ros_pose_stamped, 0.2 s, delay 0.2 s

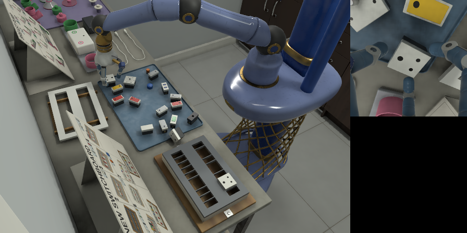R 598 -324 39, 0 0 -100, 99 -14 0, 63, tips 0 -39 147, 34 20 146, -34 20 147. Base. Camera 891 678 927, -36 -57 -74, -87 49 5
pose: {position: {x: 0.5975, y: -0.3235, z: 0.0395}, orientation: {x: 0.755, y: 0.656, z: -0.002, w: 0.001}}
gripper: {position: 0.0629}
thumb: {thumb_x: 0.0000, thumb_y: -0.0394, thumb_z: 0.1467}
index: {index_x: 0.0340, index_y: 0.0197, index_z: 0.1464}
middle: {middle_x: -0.0341, middle_y: 0.0200, middle_z: 0.1467}
base: {forward: 0.0000, left: 0.0000, turn_left: 0.000}

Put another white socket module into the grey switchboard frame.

pose: {position: {x: 0.5974, y: -0.3233, z: 0.0394}, orientation: {x: 0.755, y: 0.656, z: -0.001, w: 0.002}}
gripper: {position: 0.0522}
thumb: {thumb_x: 0.0000, thumb_y: -0.0331, thumb_z: 0.1467}
index: {index_x: 0.0300, index_y: 0.0177, index_z: 0.1464}
middle: {middle_x: -0.0286, middle_y: 0.0163, middle_z: 0.1468}
